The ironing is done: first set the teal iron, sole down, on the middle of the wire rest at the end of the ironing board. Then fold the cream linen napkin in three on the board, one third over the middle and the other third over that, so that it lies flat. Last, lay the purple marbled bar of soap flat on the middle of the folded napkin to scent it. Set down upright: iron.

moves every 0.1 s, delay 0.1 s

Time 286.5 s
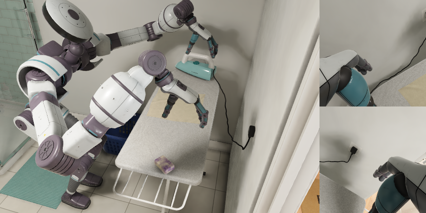C535 R523658452499600500596501472119t521486652i530630654m506630655e416670415 L558661600500600500404499528119t522514652i530370654m506370654e490666696

hold
R500498500 L500498500
R499494500e498492500 L500494500e502502496
R499488500e497485500 L499488500e503501493
R499481500e496479500 L499482500e503496492
R499478500e497477501 L499478501e503491492
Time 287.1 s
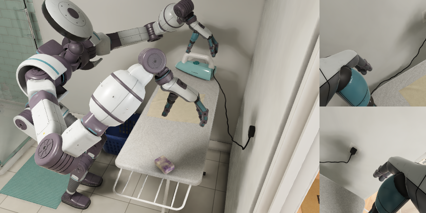C535 R523656452499600500596501472119t521486652i530630654m506630655e415667415 L558659600500600500404500528119t522514652i530370654m506370654e490666694

R500473500500500499500e498473501 L500474500e503488490
R500471500e498472502 L500472499e503485490
R500472500e498472502 L500473500500500499500e502483492
R500476500e498474501 L500475500e500482495
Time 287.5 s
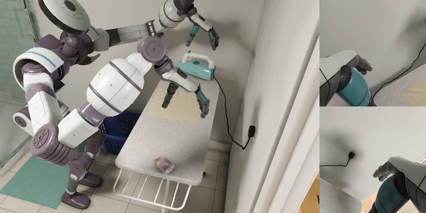C535 R523644452500600500596500472119t521486652i530630654m506630655e414653415 L557647600500600500404500528119t522514652i530370654m506370654e492659690

R500478500e498476501 L500477500e500483495
R500477500e498476501 L500477500e500481495
R500476500e498475501 L500476500e500482495
R499477500e497476501 L499478500e500482495
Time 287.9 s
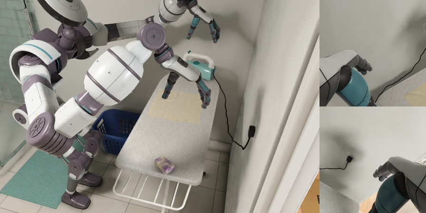C535 R523635452500600500596500472119t521486652i530630654m506630655e414646416 L557638600501600500404501528119t522514652i530370654m506370654e492654688

R499477500e497476501 L499477500e500482495
R500478500e497476501 L500478500e499481496
R500478501e497475502 L500477500e499480496
R500476501e496474502 L500476500e498479496
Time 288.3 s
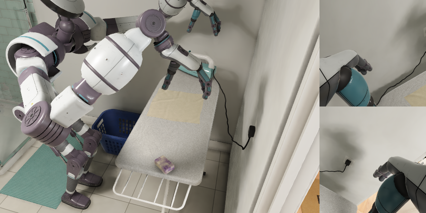C535 R522626452500600500596500472119t521486652i530630654m506630655e413636416 L557629600501600500404501528119t522514652i530370654m506370654e492646686

R500474500e496472502 L500475500e498478496
R500475500500500499500e495473502 L500476500e497478497
R500477500e494473502 L499477500e497479497
R500478500e495473502 L500477500e497480497
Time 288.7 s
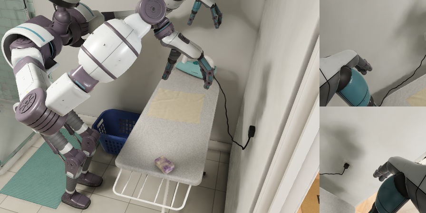C535 R522615452500600500596500472119t521486652i530630654m506630655e411624417 L557619600501600500404501528119t522514652i530370654m506370654e491638685

R500480500e495475502 L500480500e497482497
R500482500e496478503 L500482500e496484497
R500482500e495477503 L500482500e495483496
R500483500e493475504 L501483500e494483496
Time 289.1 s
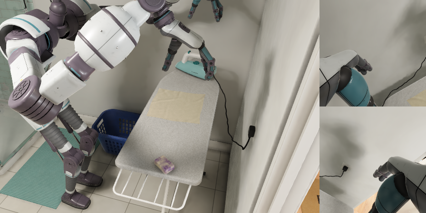C535 R522607452500600500596500472119t521486652i530630654m506630655e409614418 L557610600500600500404500528119t522514652i530370654m506370654e490630683

R501489500500500501500e492476504 L501489500e492485497
R502497499e494485503 L501497500500500501500e495494496
R502503499 L502503499e499502495
R502506499 L502506499
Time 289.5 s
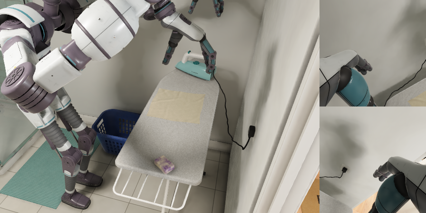C535 R523602452500600500596500472119t521486652i530630654m506630655e407605420 L557605600500600500404500528119t522514652i530370654m506370654e487624682

R502499500500500500500
hold
hold
hold
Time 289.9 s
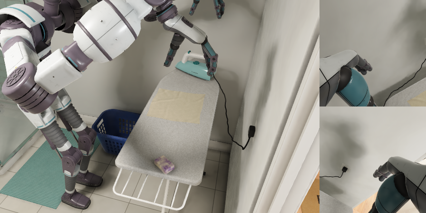C535 R523604452499600500596501472119t521486652i530630654m506630655e407606420 L558607600499600500404499528119t522514652i530370654m506370654e487626681

Li499500500m500510500
Li496500500m500537493
Li493500499m501564468
Li493500499m502560450
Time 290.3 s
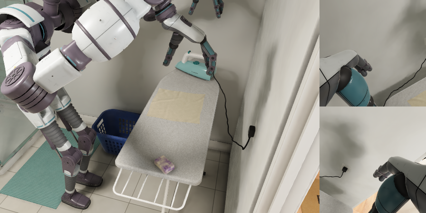C535 R523604452499600500596501472119t521486652i530630654m506630655e407606420 L558607600500600500404500528109t522514652i527371653m506397651e487626681

Lm503534450
hold
hold
Lm500501496
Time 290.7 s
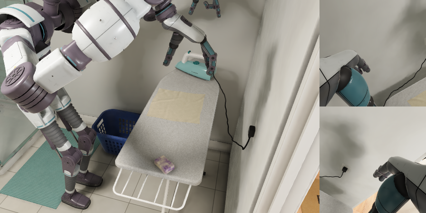C535 R523603452499600500596501472119t521486652i530630654m506630655e407606420 L558606600500600500404500528085t522514652i522371653m508445595e487626681

Lm500500498
R500500501
R500501503502500500500
R501503507504500499500
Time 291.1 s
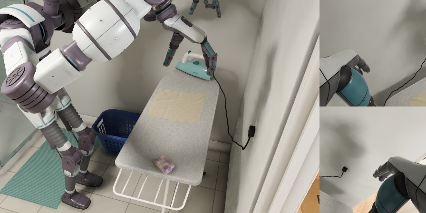C535 R523604452499600500596501472119t521486652i530630654m506630655e407606420 L558606600500600500404500528085t522514652i521371653m508446593e487626681

R503505512506500499500e500502500 L500500500
R505507517509500499500e500502500
R506509522512500500500e500503500
R506511526514501500500e500505500
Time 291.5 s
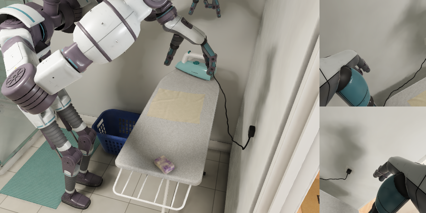C535 R524605457500600508596502472119t521486652i530630654m506630655e407607420 L558606600500600500404500528085t522514652i521371653m508445593e487626681

R505511530516502500500e500507500
R505511534519502500500e500508500
R505512537522503501500e500510500
R505510540525503503500e500510500
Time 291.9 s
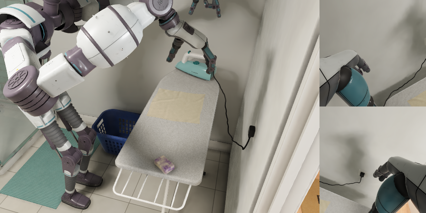C535 R527610470500596530595509471119t521486652i530630654m506630655e407609420 L558606600500600500404500528085t522514652i521371653m508445593e487626681

R504509543528504504500e500510500
R502507545530506506500e499512500
R501504546533507508500e499513500
R501500546535508510500e500513501
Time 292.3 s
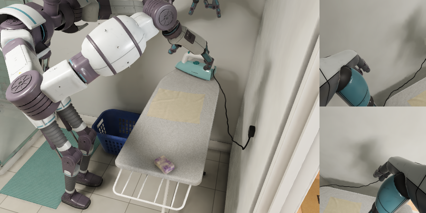C535 R528613491498575566592528472119t521486652i530630654m506630655e408614420 L558606600500600500404500528085t522514652i521371653m508445593e487626681

R501499544537509513500e500515501
R501495541538509516500e499515501
R502494537540510519500e499516501
R504490532542511522500e499516501
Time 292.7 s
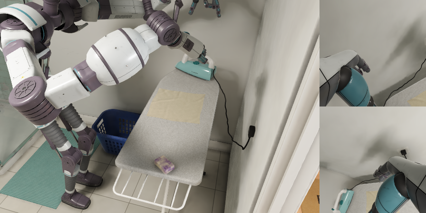C535 R528611508497539592583553480119t521486652i530630654m506630655e408618421 L558606600500600500404500528085t522514652i521371653m508445593e487626681

R506489526543512526500e498517501
R509489520543512529500e498517501
R512489514543512531500e499516502
R516491507544511533500e499515502
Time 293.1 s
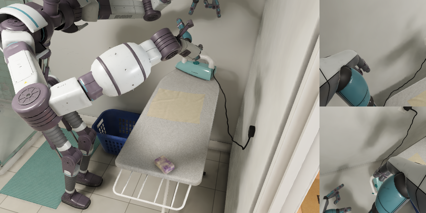C535 R531604520510482598557582509119t521486652i530630654m506630655e408625421 L558606600500600500404500528085t522514652i521371653m508445593e487626681

R520491501544511534500e500513502
R524493495543511535500e501512503
R527494491542511535500e503509503
R529495487542511534500e504505503
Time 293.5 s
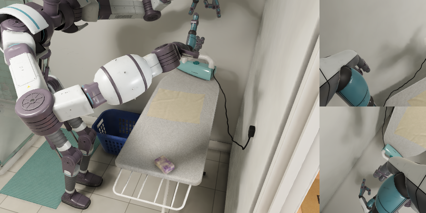C535 R542598519548440564517578560119t521486652i530630654m506630654e408631423 L558606600500600500404500528085t522514652i521371653m508445593e487625681

R530501485541511534500e505504503
R531503483540511533500e506501504
R530509483539511533500e507498504
R528515483537511533500
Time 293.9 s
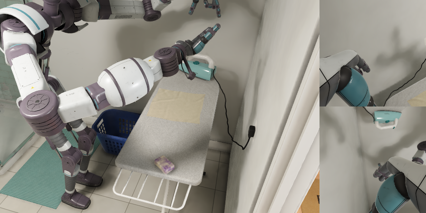C535 R554598512580445525501543590119t521486652i530630654m506630654e410631424 L558606600500600500404500528085t522514652i521371653m508445593e487626681

R525521485535510533500
R521524488534510533500
R517527491532511533500
R512530495530511532500e510491505
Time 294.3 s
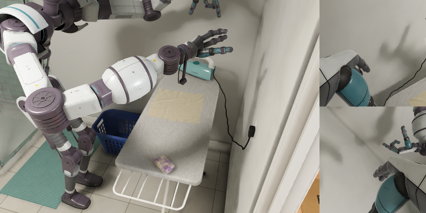C535 R566607505598484492507494600119t521486652i530630654m506630654e414630425 L558606600500600500404500528085t522514652i521371653m508445593e487626681

R507532499528511531500e510493505
R502533502526511531500e511491505
R497531504523511531500e510487505
R492529507520510530500e510486505
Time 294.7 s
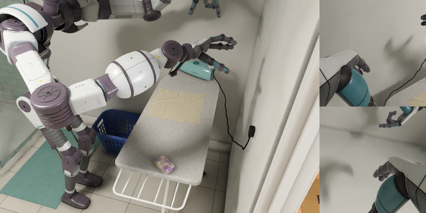C535 R569623503592534480532464588119t521486652i530630654m506630654e418626427 L558606600500600500404500528085t522514652i521371653m508445593e487626681

R488526510518510528500e510485505
R484528512517509528500e510487505
R481522513515509526500e508486504
R479520513513508525500e507486504
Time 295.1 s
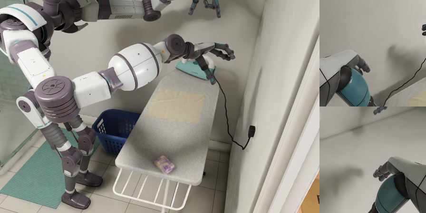C535 R562637507564575484562462569119t521486652i530630654m506630654e422620430 L558606600500600500404500528085t522514652i521371653m508445593e487625681

R477519513511507524500e508488505
R477515513509507523500e508489505
R476512513508506521500e507489504
R477511512507506519500e506491504
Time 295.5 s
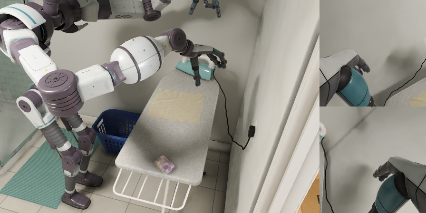C535 R553644512539592491577473558119t521486652i530630654m506630654e424617431 L558606600500600500404500528085t522514652i521371653m508445593e487626681

R478508509506505517500e505491503
R480505509504504515500e505492504
R482506508503503513500e504494503
R485503507503503511500e504494503
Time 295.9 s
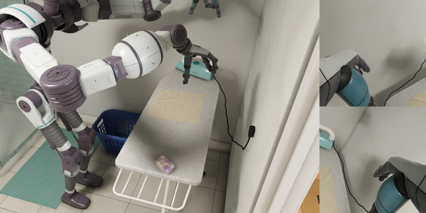C535 R543649517515599497586489550119t521486652i530630654m506630654e426613432 L558606600500600500404500528085t522514652i521371653m508445593e487626681

R488503505502502509500
R491502504501502507500
R495500502501501504500
R497500501
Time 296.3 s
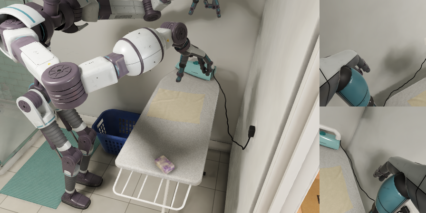C535 R537650519502600499588499547119t521486652i530630654m506630654e427612433 L558606600500600500404500528085t522514652i521371653m508445593e487626681

hold
R500500500
hold
hold
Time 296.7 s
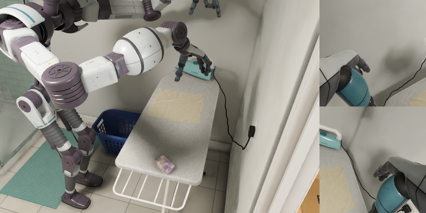C535 R536650520500600500588500547119t521486652i530630654m506630654e427612433 L558606600500600500404500528085t522514652i521371653m508445593e487626681

R502501511500499500500t500502501i500499501m500498500 L503501505t500498500i500508502
R504502523500498500500t500505501i500495501m500495500 L506502511t500495501i500512502
R507504539500496500500t500508501i500492501m500492500e522499520 L509504520t500492501i500514501
R510505549500495500500t500509501i500491500m500490500e528498526 L512506526t500491501i500512500
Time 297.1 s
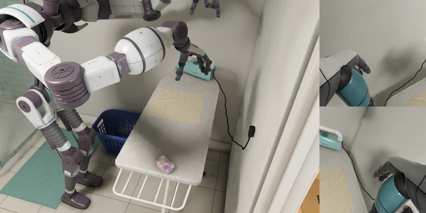C535 R537650524500600500588500548118t522489653i530626655m506628654e430612435 L559606602500600500404500528079t522511652i522378654m508445593e487626682

R511505555500494500500t500510500i500495498m500489500e531499531 L514506529t500490500i500510500
R510506556500494500500t500510500i500497498m500489500e531502533 L514507528t500490500i500510500
R510505555500495500500t500511500i500496499m500489500e529501534 L513504527t500489500i500510500
R509506554500495500500t500511500i500493500m500489500e528502535 L513505527t500489500i500511500
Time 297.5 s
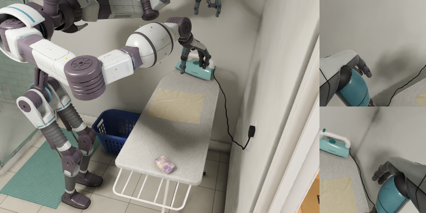C535 R541653547500600500583500555091t522503653i530615655m506613654e445612450 L565609614499600500404500528057t522497653i522395654m508445593e483627689

R509506554500495499500t500504500i500490500m500495500e527503536 L512506527t500489500i500511500
R510505554500494499500t500503500i500495500m500496500e526503538 L513506528t499489500i500511500
R511505555500494499500t500503500i500495500e525502540 L513505527t500489500i501510500
R511505554500494500500i500498500e523502541 L513505527t500490500i501510500
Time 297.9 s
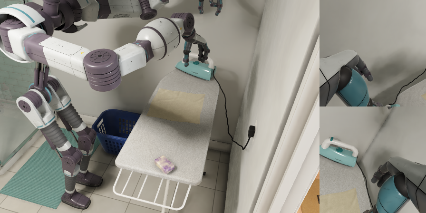C535 R545655569500600500579500561075t522510653i530606655m506605654e456612466 L570611625500600500404500528036t521484653i522409655m508446593e480627694

R510506554500495500500t500515499i500490499m500494499e522502543 L513506527t500490500i500504500
R510505554501495499500t500501500i500499500m500499500e520502544 L513505526t500490500i500504500
R510505555501494499500t500497500i500501500e518502545 L513505526t500499500i500501500
R510506554500494499500 L513506527t501494499i502511498m500500498
